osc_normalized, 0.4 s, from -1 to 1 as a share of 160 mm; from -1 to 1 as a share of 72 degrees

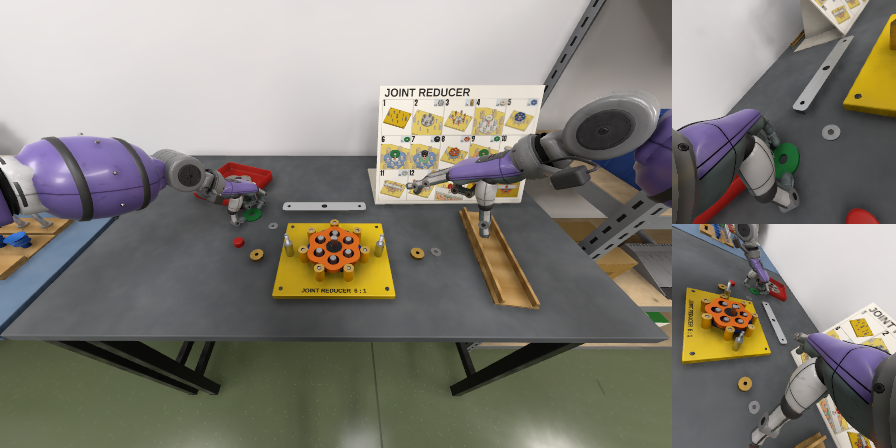R 508 -230 121, 0 0 -100, 71 70 0, 96, tips 25 -17 121, 27 143 98, 4 133 117, -10 35 63. L 634 230 -3, 0 0 -100, -86 50 0, 27, tips 16 -18 107, 16 -77 107, 6 -44 72, -10 -40 63. Base. Head 0 45. Camera 181 0 418, 71 0 -71, 0 -100 0

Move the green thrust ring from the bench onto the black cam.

[0.000, 0.000, 0.000, 0.000, 0.000, 0.000, -1.00, 0.000, 0.000, 0.000, 0.000, 0.000, 0.000, 0.000, 0.000, 0.000, 0.000, 0.000, 0.000, 0.000, 0.006, 0.036, 0.000, 0.000, 0.000, 0.74, 0.000, 0.000, 0.000, 0.004, 0.008, 0.000, 0.000, 0.000, -0.015, 0.000, 0.000, -0.014, 0.000, 0.000, 0.000, 0.000, 0.000]
